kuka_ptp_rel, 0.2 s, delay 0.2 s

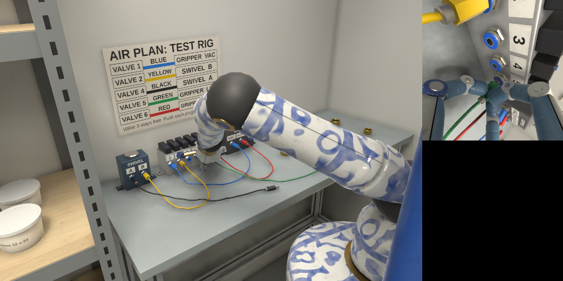R joints -65 57 -54 104 15 -1 66, 666 149 47, 77 -22 -60, 43 -52 74, 6, tips 0 -15 133, 2 1 126, -13 7 133. Torso joints 518. Base. Camera -224 462 532, 85 -32 -41, -37 -93 -5

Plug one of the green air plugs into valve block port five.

GRIP(13.5)
SET_thumb({thumb_x 0.0, thumb_y -0.9, thumb_z -0.1})
SET_index({index_x 2.1, index_y 1.4, index_z 0.5})
SET_middle({middle_x -3.0, middle_y 2.1, middle_z 0.0})
